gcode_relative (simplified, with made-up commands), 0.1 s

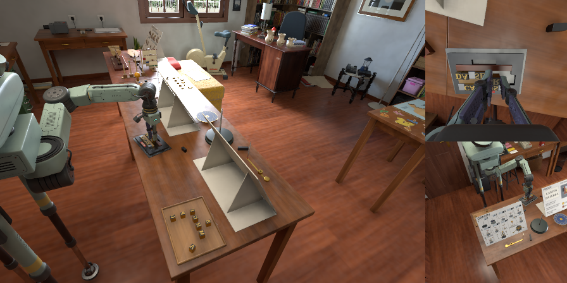R 612 265 65, 0 0 -100, 25 -97 0, 14. Base. Camera 457 -680 746, 37 71 -60, 90 -42 6

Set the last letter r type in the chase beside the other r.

G91 G1 X0.1 Y0.3 Z-1.9 A0.0 B0.0 C0.0 S9.5
